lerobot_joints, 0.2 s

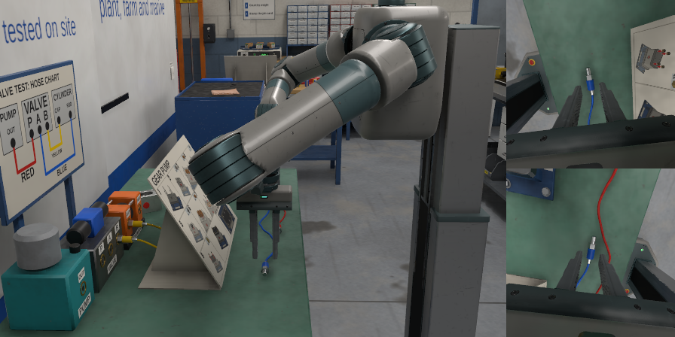R joints 61 60 -101 137 -127 78 170, 350 -275 44, 0 0 -100, -100 -5 0, 34. L joints 65 36 -105 135 55 -85 12, 350 137 46, 0 0 -100, 100 -2 0, 36. Torso joints 801. Base. Camera 307 1303 607, 6 -96 -29, -100 -5 -2
{"right_j1.pos": 61.2, "right_j2.pos": 59.7, "right_j3.pos": -100.6, "right_j4.pos": 137.1, "right_j5.pos": -126.5, "right_j6.pos": 78.2, "right_j7.pos": 170.1, "right_grip.pos": 27, "left_j1.pos": 65.5, "left_j2.pos": 36.2, "left_j3.pos": -105.2, "left_j4.pos": 135.2, "left_j5.pos": 54.7, "left_j6.pos": -84.6, "left_j7.pos": 12.5, "left_grip.pos": 28, "t1.pos": 800.7, "forward.pos": 0.0, "left.pos": 0.0, "turn_left.pos": 0.0}

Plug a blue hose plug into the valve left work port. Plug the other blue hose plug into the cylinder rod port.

{"right_j1.pos": 61.0, "right_j2.pos": 59.6, "right_j3.pos": -100.6, "right_j4.pos": 137.0, "right_j5.pos": -126.8, "right_j6.pos": 78.0, "right_j7.pos": 170.1, "right_grip.pos": 27, "left_j1.pos": 65.2, "left_j2.pos": 36.1, "left_j3.pos": -105.3, "left_j4.pos": 134.9, "left_j5.pos": 54.4, "left_j6.pos": -84.5, "left_j7.pos": 12.4, "left_grip.pos": 28, "t1.pos": 800.7, "forward.pos": 0.0, "left.pos": 0.0, "turn_left.pos": 0.0}
